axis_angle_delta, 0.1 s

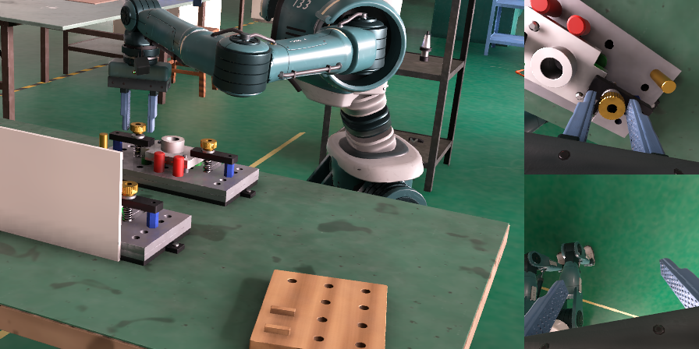R 269 -419 266, 0 0 -100, 0 -100 0, 110. L 444 138 95, 0 0 -100, 96 -27 0, 37. Base. Camera 571 1677 539, -23 -92 -33, -97 21 8

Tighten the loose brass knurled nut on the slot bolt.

right position: 0.0 0.0 0.0
left position: 0.0 0.0 0.0; rotation: 0.00 0.00 1.00 15.2; gripper: 0.0
